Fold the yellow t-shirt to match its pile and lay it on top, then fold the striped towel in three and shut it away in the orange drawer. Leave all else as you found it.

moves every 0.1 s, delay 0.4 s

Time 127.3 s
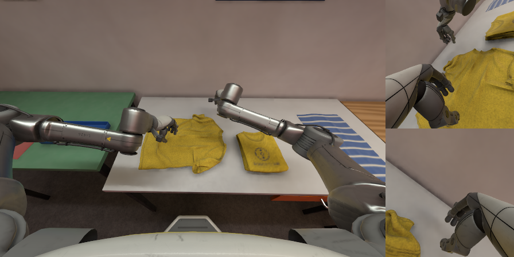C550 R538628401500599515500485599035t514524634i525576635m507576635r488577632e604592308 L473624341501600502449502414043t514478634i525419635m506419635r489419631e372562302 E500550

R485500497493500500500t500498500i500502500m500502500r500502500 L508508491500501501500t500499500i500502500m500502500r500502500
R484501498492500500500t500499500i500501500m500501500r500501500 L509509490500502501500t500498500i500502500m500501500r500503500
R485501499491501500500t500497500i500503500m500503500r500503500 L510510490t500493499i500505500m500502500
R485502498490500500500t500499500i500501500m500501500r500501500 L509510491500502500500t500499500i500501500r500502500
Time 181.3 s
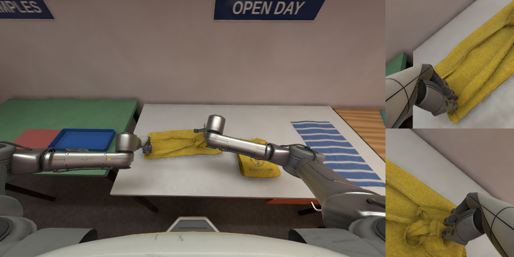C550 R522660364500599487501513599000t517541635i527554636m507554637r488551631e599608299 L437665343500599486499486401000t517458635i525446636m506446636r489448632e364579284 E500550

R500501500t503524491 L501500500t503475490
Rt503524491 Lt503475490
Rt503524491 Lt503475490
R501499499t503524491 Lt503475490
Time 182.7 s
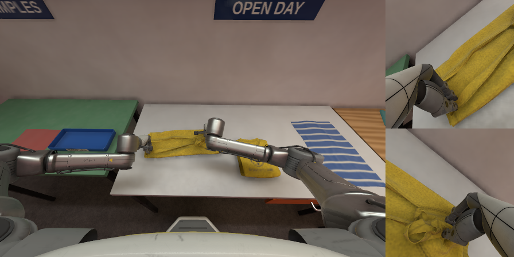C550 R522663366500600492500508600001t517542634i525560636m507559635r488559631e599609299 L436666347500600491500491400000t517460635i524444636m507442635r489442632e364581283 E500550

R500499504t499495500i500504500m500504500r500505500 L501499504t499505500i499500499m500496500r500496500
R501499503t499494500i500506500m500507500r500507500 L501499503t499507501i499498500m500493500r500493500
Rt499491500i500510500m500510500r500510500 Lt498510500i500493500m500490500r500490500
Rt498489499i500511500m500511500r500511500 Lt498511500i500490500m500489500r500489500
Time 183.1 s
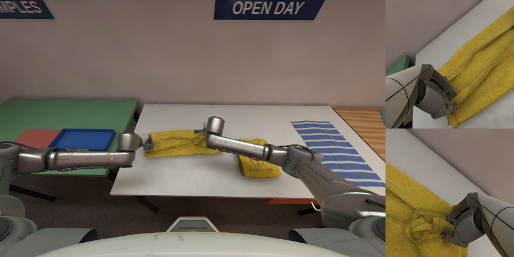C550 R522663368500600491501509600008t516538634i525563635m507563635r488563631e598609300 L436666349500600491500491400006t517459634i526434636m507439635r489438632e365580285 E500550

Rt498491500i500509500m500509500r500509500 Lt498511500i500489500m500489500r500489500
Rt499494500i500506500
hold
hold
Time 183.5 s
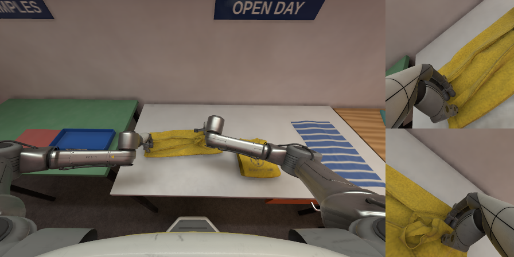C550 R522663369500600491500509600024t515531634i525571635m507571635r488572631e597608300 L437666350500600491500491400021t516468634i525431635m507431635r489430632e366580286 E500550

Lt500501500
hold
hold
hold
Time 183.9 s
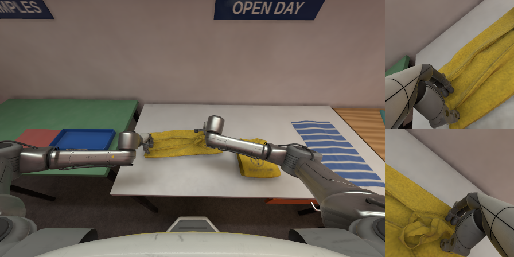C550 R522663369500600492500508600039t514523634i525579635m507579635r488579631e598608300 L437666350500600491500491400039t514476634i525421635m507421635r489421632e366580286 E500550

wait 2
R501499500501500500500 L501499502502500500500
R500499502503500500500t500499500i500501500m500501500r501501500 L501499505504500500500t500501500i500499500m500499500r500499500
R500498504504500500500 L501498509506500500500
R500497506505500500500r500501500 L500497512508500500500
R501495510505500501500 L500496517507500500500
R502492512 L501494518505500500500
R505488509502499500500 L501492516502501500500
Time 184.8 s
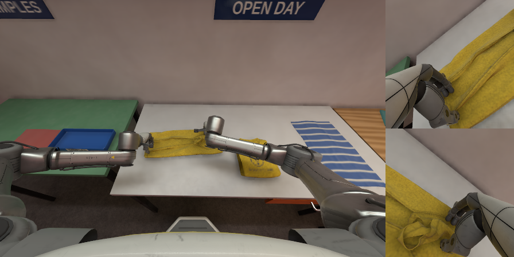C550 R522663370500600493500507600039t514523634i525579635m507579635r488579631e597609300 L437666351500600494500494400040t514477634i525421635m507421635r489421632e366581285 E500550

R507486502501497500500 L501489512501502500500
R510484496500495500500 L499487508500503500500e500487508
R513483493500494500500 L498485505499503500500
R515483492500493500500e522485499 L497484505499503500500
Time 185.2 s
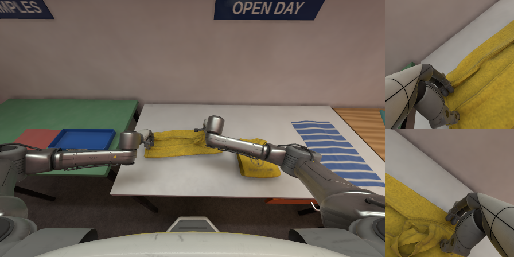C550 R522661375500600499500501600041t514522634i525580635m507580635r488580631e597608301 L437665358500600502500502400041t514478634i525420635m507420635r489420632e367583286 E500550

R517483491500493500500 L497484504499503500500
R517484490500494500500 L497484503499503500500
R517486490500494500500 L497485503498503500500
R517488490499492500500 L496485503499504500500
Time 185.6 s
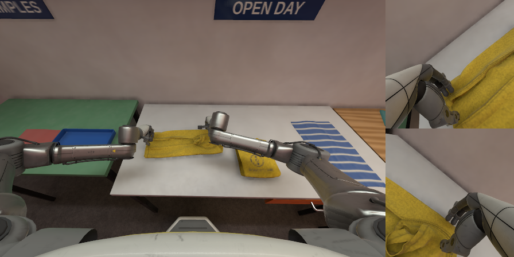C550 R525656375500600500495500600041t514522634i525580635m507580635r488580631e602605300 L436661362500600503496503400041t514478634i525420635m507420635r489420632e366579288 E500550

R517489490499491500500 L496486503500506500500
R516490489500490501500 L496487503500506500500
R516490489500490501500 L495487502500506500500
R517491489500490500500 L495487502500506500500
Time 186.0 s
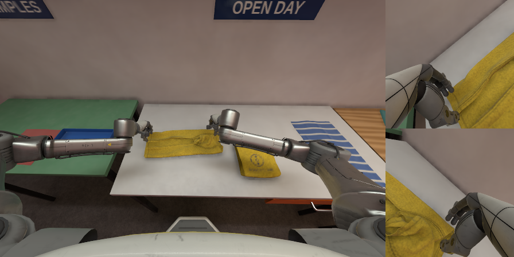C550 R532649371500600500485500599041t514522634i525580635m507580635r488580631e612599298 L434654364500600500492500400041t514478634i525420635m507420635r489420632e365573289 E500550

R517491488499491500500 L495487503500506500500
R517492487499491500500 L495488502500505500500
R517492487500490500500 L494489502500505500500
R517493487500490500500 L494489502500506500500
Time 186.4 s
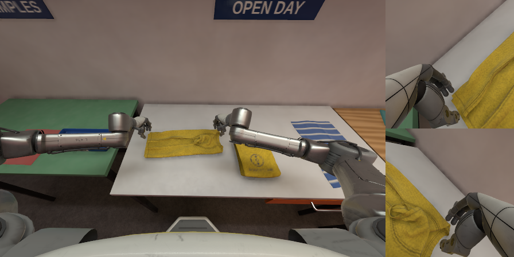C550 R538645367500600500471500596041t514522634i525580635m507580635r488580631e622593294 L432649366500600500483500401041t514478634i525420635m507420635r489420632e363567288 E500550

R517494486500490500500e518478489 L494489502500506500500
R517496487499491500500 L493490501500505500500
R515496489499493500500 L495492500500504500500
R511497491500495501500 L496494500500504500500
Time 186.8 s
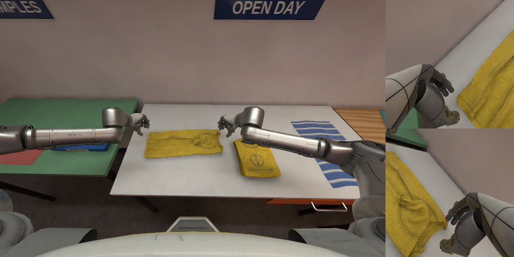C550 R544642362500600500459500591041t514522634i525580635m507580635r488580631e630586289 L430645367500600500476500403041t514478634i525420635m507420635r489420632e361562287 E500550

R507498493500496501500 L497495500
R504499496
hold
L500499499
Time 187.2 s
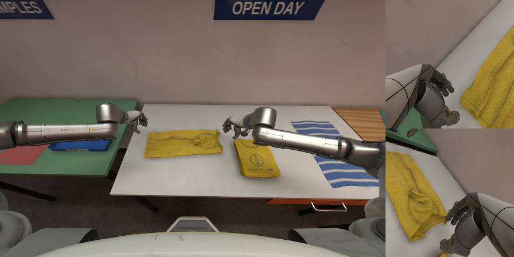C550 R552640357500600500446500584041t514522634i525580635m507580635r488580631e637578284 L427641368500600500468500405041t514478634i525420635m507420635r489420632e359557287 E500550

hold
B500499500
B500490500
B500478500
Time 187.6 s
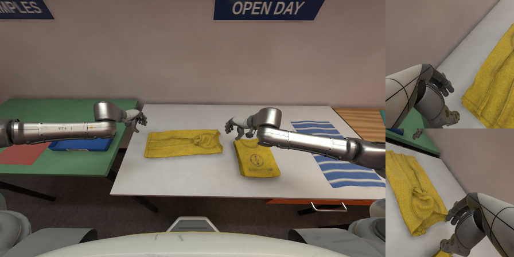C550 R554640355500600500443500582041t514522634i525580635m507580635r488580631e639576282 L427640368500600500466500406041t514478634i525420635m507420635r489420632e359555286 E500550

R503500499500500500500 B500470500
B500473500
B500485500
hold
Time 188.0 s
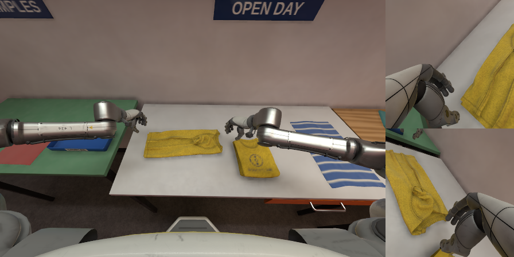C550 R555639355500600500443500582041t514522634i525580635m507580635r488580631e640576282 L427640368500600500466500406041t514478634i525420635m507420635r489420632e360555286 E500550

hold
hold
hold
hold
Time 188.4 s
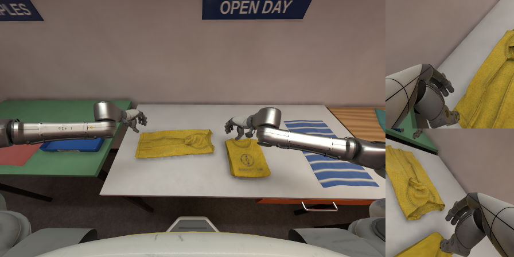C550 R553640355499600500443500582041t514522634i525580635m507580635r488580631e636576282 L425639368499600500466500406041t514478634i525420635m507420635r489420632e356555286 E500550

hold
hold
hold
hold
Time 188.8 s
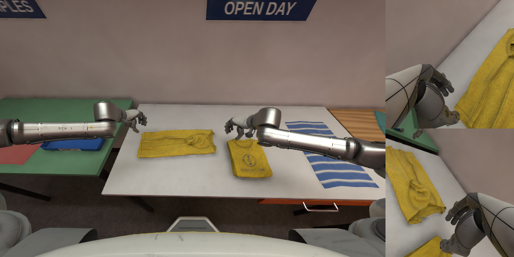C550 R554640355500600500443500582041t514522634i525580635m507580635r488580631e640576282 L427640368500600500466500406041t514478634i525420635m507420635r489420632e360555286 E500550

hold
R501502499 L501501499
R501508499e499509502 L501507499e501510502
R500517499e499518502 L501516499e501518502
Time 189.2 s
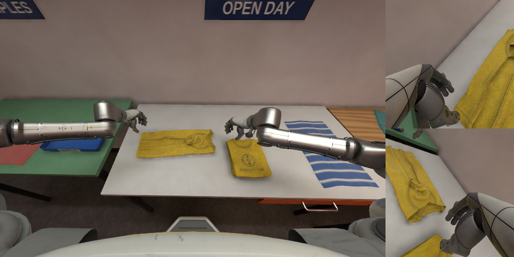C550 R554640355500600500443500582041t514522634i525580635m507580635r488580631e639576282 L427640368500600500466500406041t514478634i525420635m507420635r489420632e359555286 E500550

R500523499e499524501 L500524499e501524502
R500524499e498525501 L500525499e502525502
R500524499e498524501 L500524498e501525502
R500519499e499521502 L500519499e501521501
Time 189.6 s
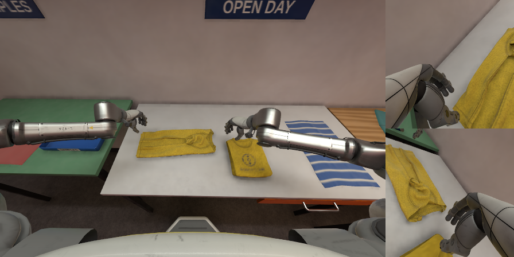C550 R554640355500600500443500582041t514522634i525580635m507580635r488580631e639575282 L426640369500600500466500406041t514478634i525420635m507420635r489420632e359554287 E500550

R500511499e500515502 L500511499e501514502
Le501507502
hold
hold
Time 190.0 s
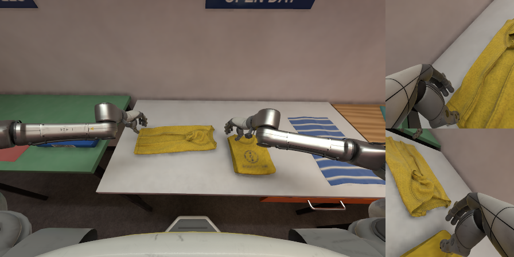C550 R554641355500600499443500582041t514522634i525580635m507580635r488580631e639576282 L427641368500600500466500406041t514478634i525420635m507420635r489420632e359555286 E500550

hold
hold
R495497498500498500500 L499498500500502500500
R488495497500497500500 L498497501500505500500
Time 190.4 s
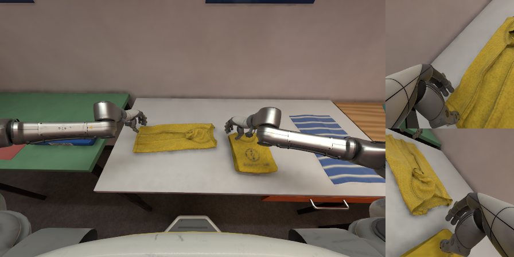C550 R554640355500600500443500582041t514522634i525580635m507580635r488580631e639576282 L427640368500600500466500406041t514478634i525420635m507420635r489420632e359555286 E500550

R480491497500495500500 L497496503500508500500
R473489496500492500500 L496496504500511500500
R466487495500490500500 L494495505500513500500
R462486495500490500500 L494495505500515500500
R460486495500489500500 L494495505500515500500
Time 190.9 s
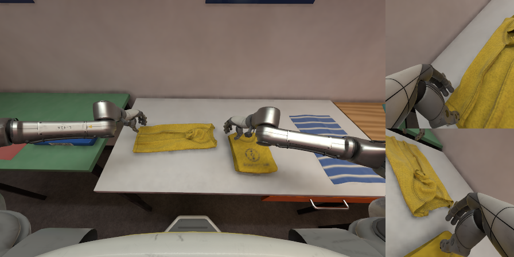C550 R551639355500600500441500581041t514522634i525580635m507580635r488580631e638576283 L426639369500600500463500407041t514478634i525420635m507420635r489420632e359554287 E500550

R460488495501489500500 L495495505500515500500
R460490494500489501500 L496495505500515500500
R460491494500489501500e475498527 L497496504500516500500e518467523
R460493495500489500500 L496497504500515500500e519473521
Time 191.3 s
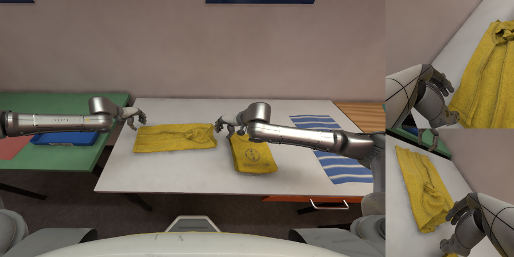C550 R538634354500600499432501573041t514522634i525580635m507580635r488580631e633576292 L424638371500600500446499416041t514478634i525420635m507420635r489420632e360548289 E500550

R459495495500489500500 L498496504500515501500e512492514
R458497494500490501500 L501497502500514501500e503509505
R457498494501491501500 L501499500499512500500
R455499494501492500500 L501499500499511500500
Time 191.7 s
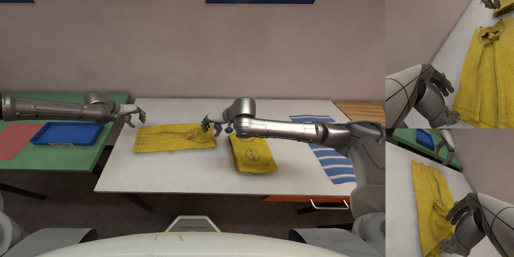C550 R521630352500600500421500561041t514522634i525580635m507580635r488580631e623576302 L422637373500600500429500430041t514478634i525420635m507420635r489420632e365537295 E500550

R455501494500493500500 L501500501500510500500
R454501493500493501500 L501500502500509500500
R453501493500493501500 L501500502500509500500
R452502493501493501500 L501500501500509501500
